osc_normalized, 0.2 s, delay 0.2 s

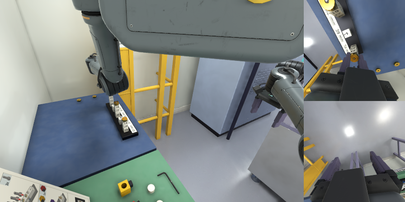R 300 -341 178, 0 0 -100, -87 -50 0, 94. L 414 457 115, 0 0 -100, -19 98 0, 26. Base. Camera -324 13 538, 84 20 -50, 25 -97 3

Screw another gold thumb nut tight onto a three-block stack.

[0.000, 0.000, 0.000, 0.000, 0.000, 0.000, -1.00, 0.000, 0.000, 0.000, 0.000, 0.000, 0.000, 0.20, 0.000, 0.000, 0.000]
